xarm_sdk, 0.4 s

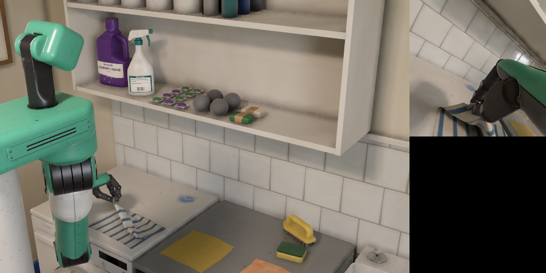R 608 435 106, 50 -16 -85, 81 -27 53, 0, tips 21 48 153, 30 63 155, 7 61 155. Camera -658 -972 1124, 74 55 -38, 59 -81 -1
arm.set_servo_cartesian([607.5, 434.6, 106.4, 148.1, -0.4, 72.0])
arm.set_gripper_position(0)
arm.move_thumb(20.9, 48.1, 153.3)
arm.move_index(30.3, 63.0, 155.0)
arm.move_middle(6.6, 60.7, 154.7)

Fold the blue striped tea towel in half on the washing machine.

arm.set_servo_cartesian([578.6, 449.5, 74.1, 137.8, -0.3, 81.3])
arm.move_thumb(26.8, 86.6, 134.8)
arm.move_index(27.9, 35.6, 142.1)
arm.move_middle(6.9, 47.8, 147.6)
